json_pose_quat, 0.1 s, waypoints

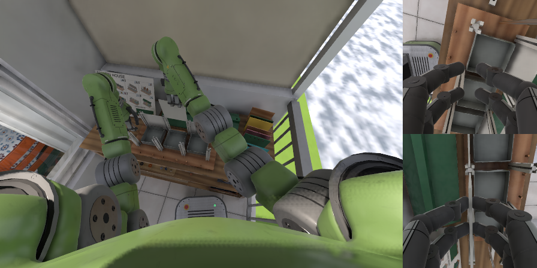R 591 95 317, -1 -2 -100, -97 26 1, 0, tips 18 -5 146, 18 8 146, -18 8 145, -18 -6 145. L 499 328 264, 0 0 -100, 100 -2 0, 13, tips 19 14 147, 18 -14 147, -18 -15 147, -18 15 146. Base. Camera 102 -1 834, 50 -3 -86, -5 -100 0
{"right": {"position": [0.591, 0.095, 0.317], "rotation": [0.010, 0.608, -0.794, 0.004], "gripper": 0.000, "thumb": [0.018, -0.005, 0.146], "index": [0.018, 0.008, 0.146], "middle": [-0.018, 0.008, 0.145], "ring": [-0.018, -0.006, 0.145]}, "left": {"position": [0.499, 0.328, 0.264], "rotation": [0.001, 0.714, 0.701, -0.001], "gripper": 0.013, "thumb": [0.019, 0.014, 0.147], "index": [0.018, -0.014, 0.147], "middle": [-0.018, -0.015, 0.147], "ring": [-0.018, 0.015, 0.146]}, "base": [0.000, 0.000, 0.000]}

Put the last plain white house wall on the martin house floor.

{"right": {"position": [0.591, 0.095, 0.307], "thumb": [0.018, 0.018, 0.132], "index": [0.018, -0.026, 0.123], "middle": [-0.018, -0.023, 0.125], "ring": [-0.018, 0.024, 0.126]}, "left": {"position": [0.498, 0.327, 0.263], "rotation": [0.000, 0.714, 0.700, -0.001], "index": [0.018, -0.015, 0.147], "ring": [-0.018, 0.014, 0.146]}}
